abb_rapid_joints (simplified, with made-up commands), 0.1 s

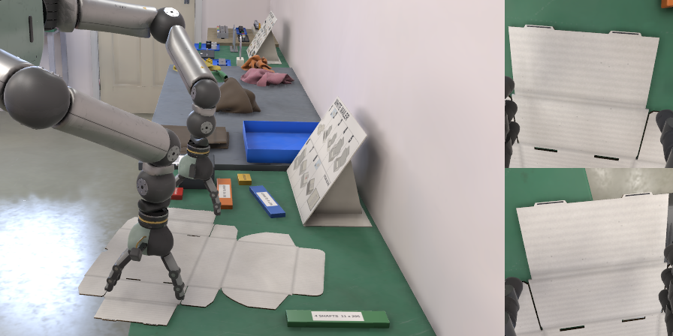R joints 81 35 -113 92 -65 -4 -33, 486 -212 47, -10 -1 -100, -100 1 10, 126, tips 0 -72 147, 23 74 147, 0 74 147, -23 74 147. L joints 82 35 -114 92 -65 -2 -35, 487 216 50, -10 0 -99, 99 -1 -10, 126, tips 0 72 146, 23 -73 146, 0 -73 146, -23 -73 146. Torso joints 795. Base. Camera 831 -1364 758, -11 93 -35, 99 13 4
T_ROB_R: MoveAbsJ [81.5,34.9,-113.3,91.6,-65.3,-3.7,-32.9], v10, fine, tool0;
T_ROB_R: g_MoveTo 126.1;
T_ROB_R: Set_thumb [0.0,-71.6,146.6];
T_ROB_R: Set_index [23.0,73.7,146.7];
T_ROB_R: Set_middle [0.0,73.7,146.7];
T_ROB_R: Set_ring [-23.0,73.7,146.7];
T_ROB_L: MoveAbsJ [82.3,35.4,-114.2,91.6,-64.6,-2.3,-34.6], v10, fine, tool0;
T_ROB_L: g_MoveTo 126.1;
T_ROB_L: Set_thumb [0.0,72.3,145.8];
T_ROB_L: Set_index [23.0,-73.0,146.5];
T_ROB_L: Set_middle [0.0,-73.0,146.5];
T_ROB_L: Set_ring [-23.0,-73.0,146.5];
Set_torso [795.5];
Set_base [0.0,0.0,0.0];

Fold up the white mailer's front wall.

T_ROB_R: MoveAbsJ [82.9,35.3,-112.6,92.7,-67.0,-2.7,-32.2], v150, fine, tool0;
T_ROB_R: Set_thumb [0.0,-75.1,145.4];
T_ROB_R: Set_index [23.0,73.6,146.8];
T_ROB_R: Set_middle [0.0,73.6,146.8];
T_ROB_R: Set_ring [-23.0,73.6,146.8];
T_ROB_L: MoveAbsJ [83.7,36.1,-113.5,92.6,-66.2,-1.4,-34.1], v150, fine, tool0;
T_ROB_L: Set_thumb [0.0,74.3,145.5];
T_ROB_L: Set_index [23.0,-72.3,147.0];
T_ROB_L: Set_middle [0.0,-72.3,147.0];
T_ROB_L: Set_ring [-23.0,-72.3,147.0];
